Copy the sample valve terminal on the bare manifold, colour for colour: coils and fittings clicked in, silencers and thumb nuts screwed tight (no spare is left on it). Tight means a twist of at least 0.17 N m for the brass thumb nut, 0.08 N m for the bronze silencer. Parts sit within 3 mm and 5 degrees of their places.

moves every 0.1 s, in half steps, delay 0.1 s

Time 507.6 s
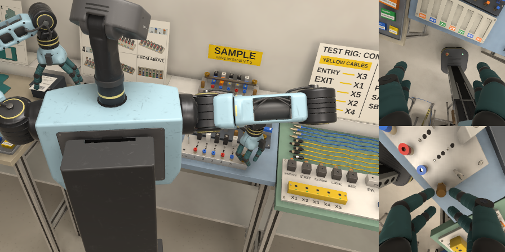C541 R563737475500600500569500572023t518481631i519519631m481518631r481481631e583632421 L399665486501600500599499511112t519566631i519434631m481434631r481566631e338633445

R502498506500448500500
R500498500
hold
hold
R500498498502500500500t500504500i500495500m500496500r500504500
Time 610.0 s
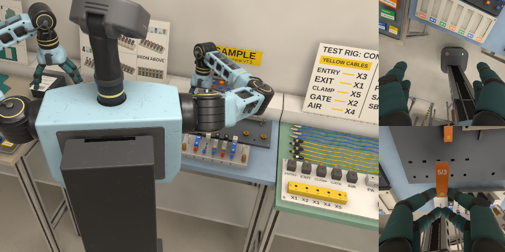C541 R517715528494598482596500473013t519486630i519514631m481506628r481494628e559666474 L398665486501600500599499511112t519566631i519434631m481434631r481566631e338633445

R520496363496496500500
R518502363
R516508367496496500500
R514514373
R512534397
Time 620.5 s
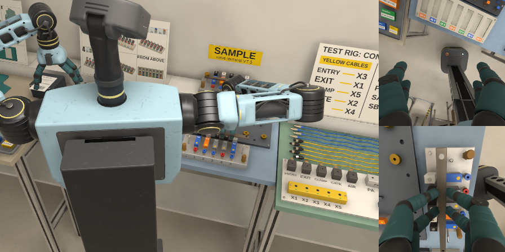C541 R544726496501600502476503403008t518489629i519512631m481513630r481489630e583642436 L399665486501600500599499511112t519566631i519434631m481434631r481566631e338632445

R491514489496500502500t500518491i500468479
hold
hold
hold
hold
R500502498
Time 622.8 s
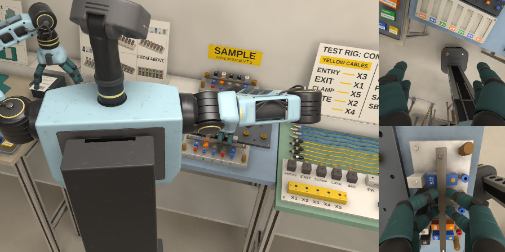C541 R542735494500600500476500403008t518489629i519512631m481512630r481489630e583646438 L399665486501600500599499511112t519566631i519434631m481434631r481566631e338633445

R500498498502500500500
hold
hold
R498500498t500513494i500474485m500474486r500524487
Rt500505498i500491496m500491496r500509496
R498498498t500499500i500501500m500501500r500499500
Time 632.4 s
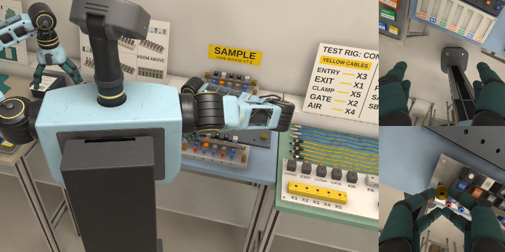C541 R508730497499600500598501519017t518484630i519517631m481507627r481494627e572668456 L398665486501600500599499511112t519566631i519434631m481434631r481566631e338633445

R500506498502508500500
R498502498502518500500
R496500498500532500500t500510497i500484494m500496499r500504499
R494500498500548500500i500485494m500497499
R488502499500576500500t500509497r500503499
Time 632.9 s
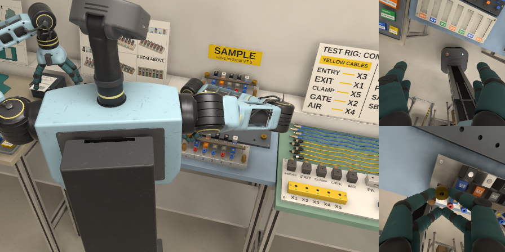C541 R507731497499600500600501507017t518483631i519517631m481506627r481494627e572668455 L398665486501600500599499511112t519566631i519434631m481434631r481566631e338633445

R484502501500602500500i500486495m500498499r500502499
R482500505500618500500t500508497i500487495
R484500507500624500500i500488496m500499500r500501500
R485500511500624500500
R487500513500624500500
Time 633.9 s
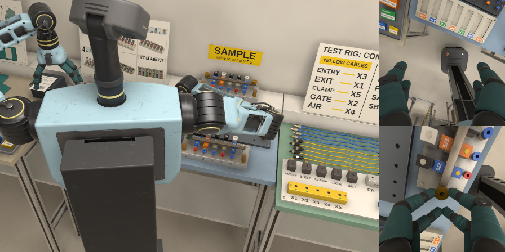C541 R502731502500600500505500400017t518483631i519517631m481507628r481493628e566678458 L398665486501600500599499511112t519566631i519434631m481434631r481566631e338633445

Rt500499500i500502500m500501500r500499500
R499500490t500497500i500504500m500503500r500496500
R501500482t500499500i500501500m500501500r500499500
R502500474t500498500i500502500m500503500r500497500
R502500468t500496499i500506500m500510501r500490501
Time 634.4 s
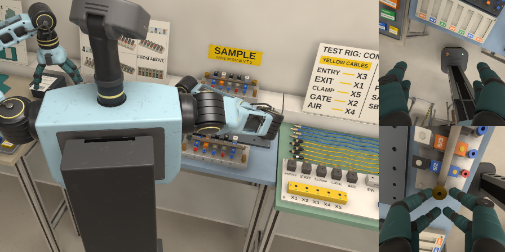C541 R502731501500600501502501400026t518478631i519519631m481509628r481491628e566678457 L398666486501600500599499511112t519566631i519434631m481434631r481566631e338633445

R502500464t500484499i500518500m500524503r500476503
R504500462t501472498i500529500m500535503r500465503
R514500461t501471497i500525500m500532502r500468502
R524502465t501477496
R526502468t500498500m500511499
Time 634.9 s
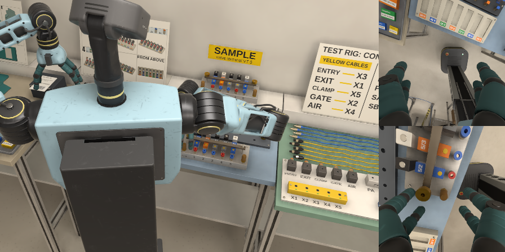C541 R504731493500600501502501400086t519444630i519546632m481543632r481457632e569676454 L398665486501600500599499511112t519566631i519434631m481434631r481566631e338633445

R520502471t500508502r500495500
R508500471
R496500470t500507502i500501500
R480498475t499506501
R469498482
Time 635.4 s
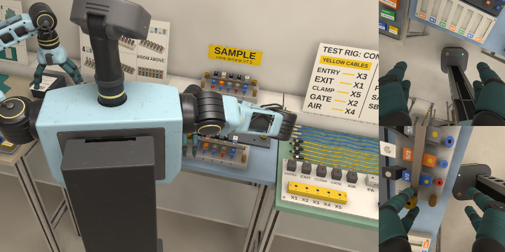C541 R507732488500600501502501400087t520447631i519550631m481550631r481450631e573672450 L399665486501600500599499511112t519566631i519434631m481434631r481566631e338633445

R459498492t498505501
R454500503t498503500
R459502515t498498500
R471502524t498494499
R490500529t498492499
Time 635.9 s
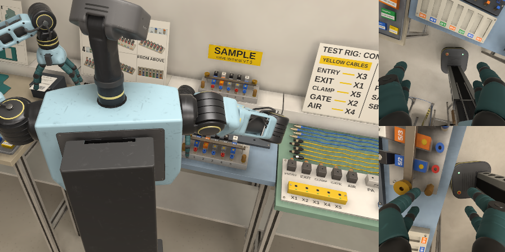C541 R500732487500600500501500400077t519457632i519550631m481550631r481450631e569677453 L398665486501600500599499511112t519566631i519434631m481434631r481566631e338633445

R508500528t499491499
R521498521t500492499
R531498514
R536498504
R540498496
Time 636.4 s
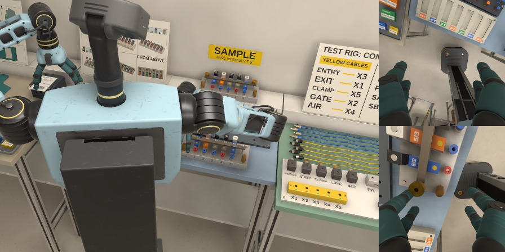C541 R502732492500600500503500400089t517446630i519550631m481550631r481450631e568677454 L398666486501600500599499511112t519566631i519434631m481434631r481566631e338633445

R533498484t501502501
R523498477t502504501
R506500472t502505501
R494500468t501505501
R480500473t500505501
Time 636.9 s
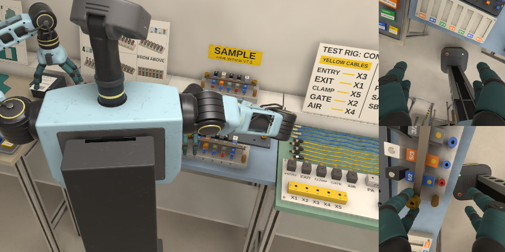C541 R507732489500600501502501400088t519446631i519550631m481550631r481450631e573672450 L399665486501600500599499511112t519566631i519434631m481434631r481566631e338633445

R469498480i500496500m500496500r500504500
R459498490t499502500i500501500m500501500r500500499
R456498501i500501500m500501500r500499500
R461498514t498496499
R471498524t498494499
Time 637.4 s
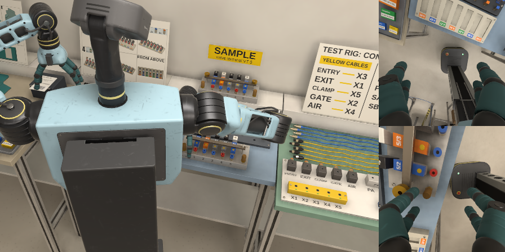C541 R501732486500600500501500400079t520455632i519550631m481550631r481450631e570676451 L399665486501600500599499511112t519566631i519434631m481434631r481566631e338633445

R488500529t498493499
R506500530t499492499
R521500523t500494499
R533498514
R536498504
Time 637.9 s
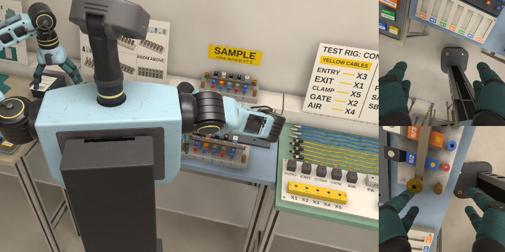C541 R500732492500600500503500400088t517446630i519550631m481550631r481449631e567678455 L398666486501600500599499511112t519566631i519434631m481434631r481566631e338633445

R536498494t501501500
R529500484t501503501
R521500477t501505501
R506500474t500506501
R494498472t500506501
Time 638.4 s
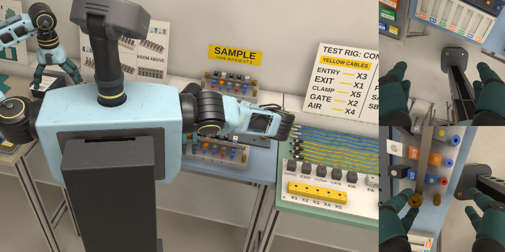C541 R507732490500600501502501400090t519445630i519550631m481550631r481449631e572673451 L399665486501600500599499511112t519566631i519434631m481434631r481566631e338633445

R478498475t500507501
R467498478t499507501
R457500489t499506501
R454500499
R462502506t498499500
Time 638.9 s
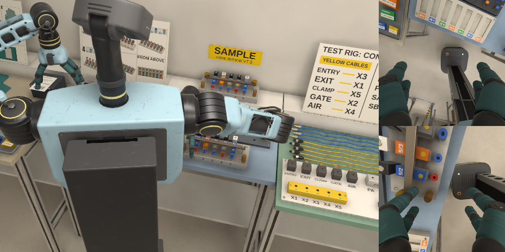C541 R503732486500600501501501400079t520455632i519550631m481550631r481449631e571675451 L400665486500600500599500511112t519566631i519434631m481434631r481566631e338633445

Rt498496500
Rt498494500
Rt499495500
Rt500496499
R500498500t501496499
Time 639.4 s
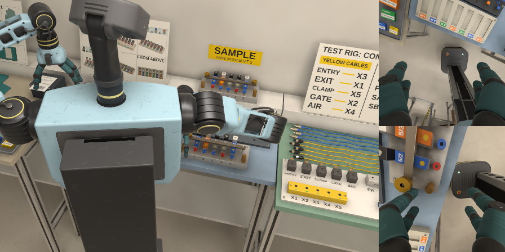C541 R499732487500600500502500400083t517452632i519550631m481550631r481449631e568678453 L398666486501600500599499511112t519566631i519434631m481434631r481566631e338633445

R496498508
R493498516t501496499
R497498524t501496499
R508500526
R521500521t501496499
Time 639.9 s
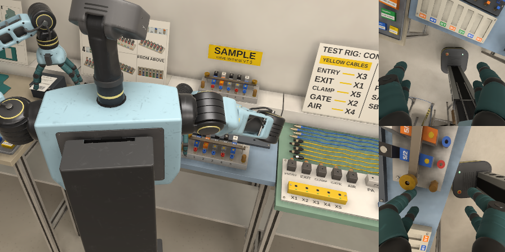C541 R498732490500600500503500400085t518450631i519550631m481550631r481449631e567679454 L398666486501600500599499511112t519566631i519434631m481434631r481566631e338633445

R533500512t501498500
R538500502
R540500494t501502501
R533498482
R525498474t500505501
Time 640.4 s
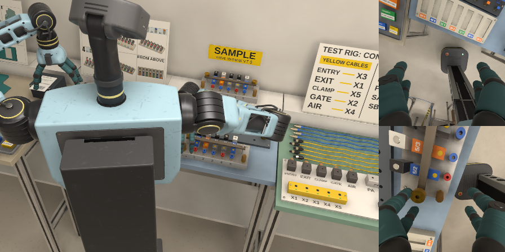C541 R505732492500600501503501400091t519444630i519550631m481550631r481449631e570675452 L398666486501600500599499511112t519566631i519434631m481434631r481566631e338633445

R510500469t500506501
R494500470t500505501
R480500475t499505500
R469498482t499503500
R461498492
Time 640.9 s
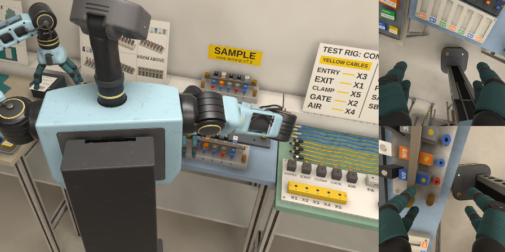C541 R506732487500600501502501400083t520451631i519550631m481550631r481449631e573673449 L399665486501600500599499511112t519566631i519434631m481434631r481566631e338633445

R456498503e471528526
R463498514t498496500
R473500524t499494500
R492500527t499493499
R508500528t500493499
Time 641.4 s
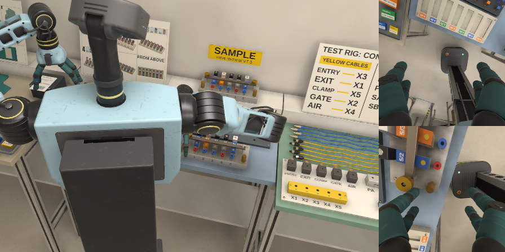C541 R498732488500600500502500400081t518453632i519550631m481550631r481449631e568678454 L398666486501600500599499511112t519566631i519434631m481434631r481566631e338633445

R521498523t500495499
R533498516
R538500506
R542500495t501500500
R533500484t502503501
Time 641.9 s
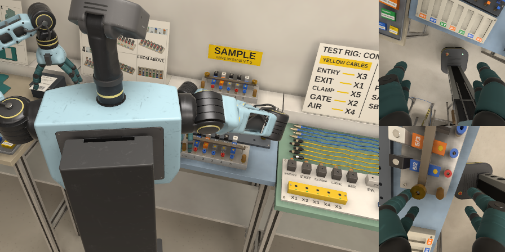C541 R503732492500600500503500400090t517444630i519550631m481550631r481449631e569676454 L398666486501600500599499511112t519566631i519434631m481434631r481566631e338633445

R525500474t502504501
R508500471t501505501
R492500470
R479500477t500504500
R467498482
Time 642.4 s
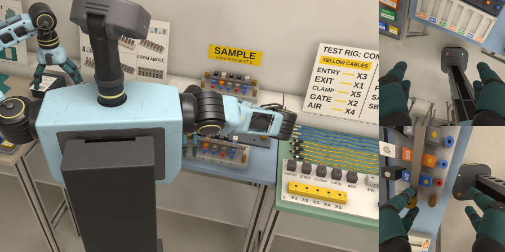C541 R507732488500600501502501400086t520448631i519550631m481550631r481449631e573672450 L399665486501600500599499511112t519566631i519434631m481434631r481566631e338633445

R459498490t499503500
R454498501t497502500
R459498515t497497500
R471498524t498494500
R490498529t499493500
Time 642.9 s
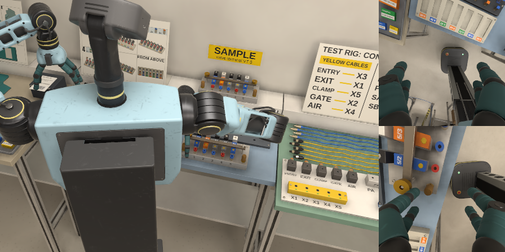C541 R499732487500600500502500400079t519455631i519550631m481550631r481449631e569677453 L398665486501600500599499511112t519566631i519434631m481434631r481566631e338633445

R508500526t499494500
R521500519t500498500
R531498512t501499500
R536498504
R540500496
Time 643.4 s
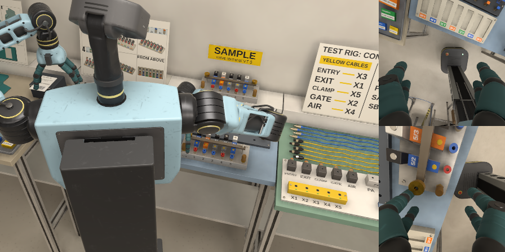C541 R501732492500600500503500400088t517447631i519550631m481550631r481449631e568677454 L398666486501600500599499511112t519566631i519434631m481434631r481566631e338633445

R535500484t501503500
R527500474t501505500
R510498471t501506500
R494498470t500506500
R478500475t500505500
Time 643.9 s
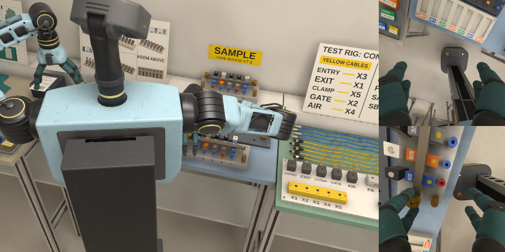C541 R507732489500600501502501400086t519449631i519550631m481550631r481449631e573672450 L399665486501600500599499511112t519566631i519434631m481434631r481566631e338633445

R467500480
R459500488t499503501
R454498501
R461496514t498496501
R473498524t498494500
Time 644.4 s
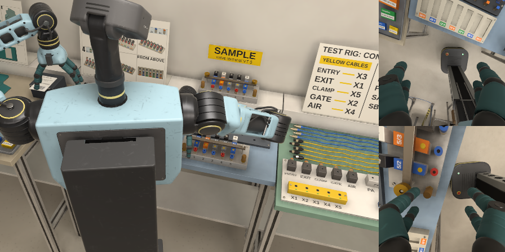C541 R501732486500600501502500400078t520456631i519550631m481550631r481449631e570676452 L399665486501600500599499511112t519566631i519434631m481434631r481566631e338633445

R492498527t498493500
R505500524t499495499
R509498515t500497499
Rt501498499
hold
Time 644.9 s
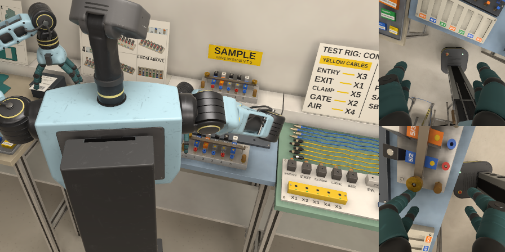C541 R499732491500600500502500400086t518449631i519550631m481550631r481449631e567678455 L398665486501600500599499511112t519566631i519434631m481434631r481566631e338633445

Rt501500500
hold
hold
Rt501501500
R502500498
R504500498
Rt501501501
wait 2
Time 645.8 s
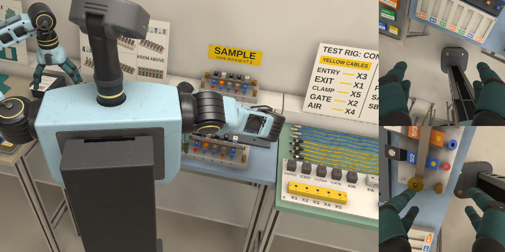C541 R499732492500600500503500400086t519449631i519550631m481550631r481449631e567678455 L398666486501600500599499511112t519566631i519434631m481434631r481566631e338633445

hold
Rt500502500
R510500499
R520500503
R532500504
R542500497
R541500487t501504500
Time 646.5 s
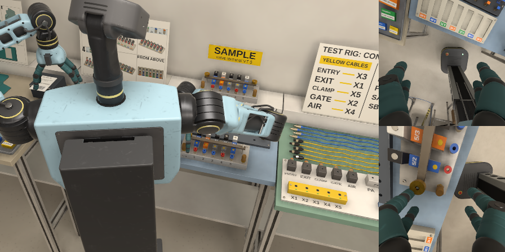C541 R501732492500600501503501400087t518447631i519550631m481550631r481449631e568677454 L398666486501600500599499511112t519566631i519434631m481434631r481566631e338633445

R533500476t501505500
R521500477t501506501
R509500483t500506501
Rt500502501
Rt499499500
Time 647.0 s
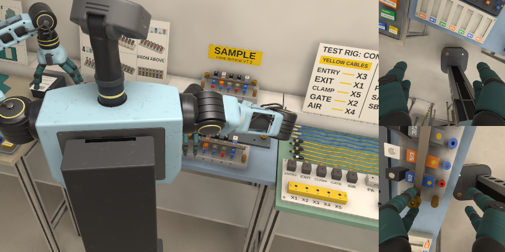C541 R508732489500600501503501400083t519452631i519550631m481550631r481449631e573671450 L399665486501600500599499511112t519566631i519434631m481434631r481566631e338633445

Rt499497500r500501500
hold
R506496498
R512494497t500499499
R516490499r500501499
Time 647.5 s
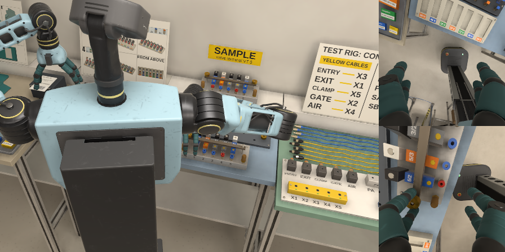C541 R508732489500600500503500400085t518450632i519550631m481550631r481449631e573671450 L398665486501600500599499511112t519566631i519434631m481434631r481566631e338633445

R514482499
R518472499502498500500t500501500i500499500m500499500r500502500
R524460501502492500500r500501500
R544462505500472500500t500504501i500496501m500496501r500506501
R571474514500446500500t500512500i500484500m500483500r500518500
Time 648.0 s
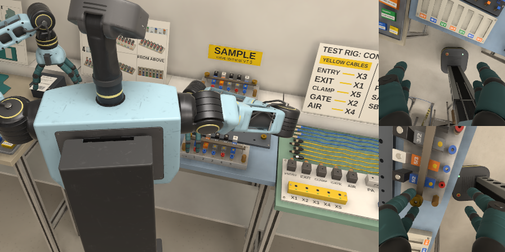C541 R510728490500600501505501400084t518450631i519550631m481550631r481450631e576667449 L398666486501600500599499511112t519566631i519434631m481434631r481566631e338633445

R596488522500422500500t500505500i500496500m500495500r500504500
R616496527500406500500t500504500i500498500m500497500r500502500
R628498532500400500500t500502500i500499500m500498500r500502500
R634496536502396500500t500510500i500486499m500486499r500515499
R639498540502394500500t500504500i500497500m500496500r500504500
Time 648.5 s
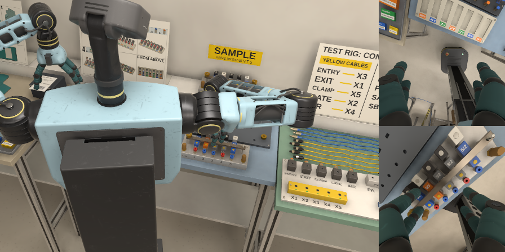C541 R530725494499600500557500418069t518458631i519543632m481542631r481458631e582649441 L398666486501600500599499511112t519566631i519434631m481434631r481566631e338633445

R641498540502394498500t500505500i500496500m500496500r500503500
R643498542502394498500t500505500i500495500m500496500r500503500
R641498544502394498500i500495500
R641502546502394498500t500505500i500495500m500495500r500505500
R637512544500396498500t500505500i500494500m500495500r500505500
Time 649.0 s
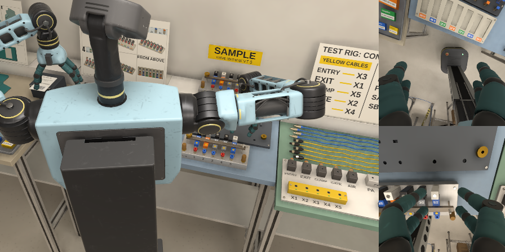C541 R561724503499600500598501483050t518467631i519533632m481532631r481468631e583639436 L399665486501600500599499511112t519566631i519434631m481434631r481566631e338633445

R623532539500408498500t500505500i500494500m500495500r500505500
R598558530502424498500t500505500i500494500m500495500r500505500
R567576520502446498500t500508498i500488497m500488497r500512497
R539578512502466498500t500501499i500497499m500498499r500502499
R518566505500482496500t500500501
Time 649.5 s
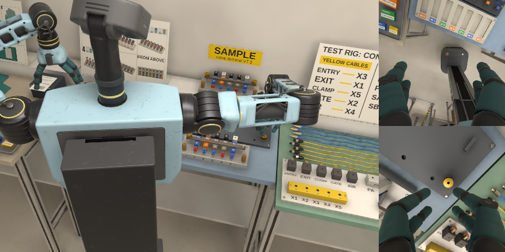C541 R586733511499600500589501545033t518475631i519525631m481524631r481475631e582649440 L399665486501600500599499511112t519566631i519434631m481434631r481566631e338633445

R504548502t500498501m500503501r500497501
R498528498
R498514498502498498500
hold
hold
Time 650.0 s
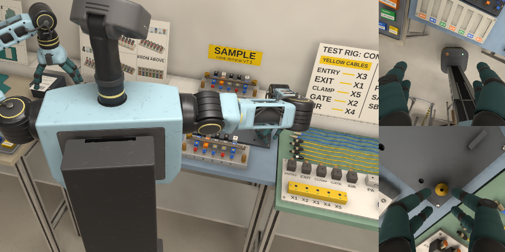C541 R589743512500600500586500552033t518475631i519524631m481524631r481475631e581656443 L399665486501600500599499511112t519566631i519434631m481434631r481566631e338633445

hold
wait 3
R496496498
R494496498
hold
hold
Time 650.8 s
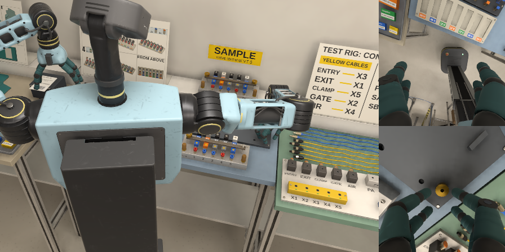C541 R588743512500600500585500552033t518475631i519524631m481524631r481475631e581656443 L399665486501600500599499511112t519566631i519434631m481434631r481566631e338633445

hold
R500508496
R502516496
R502518496
R502512498500500502500
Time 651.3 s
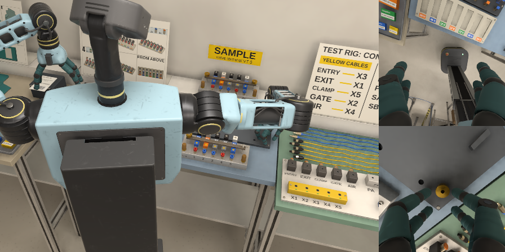C541 R588745512500600500585500552033t518475631i519524631m481524631r481475631e580657443 L399665486501600500599499511112t519566631i519434631m481434631r481566631e338633445

hold
hold
hold
Rt500505500i500496500m500495500r500505500
hold
Rt500505500i500496500
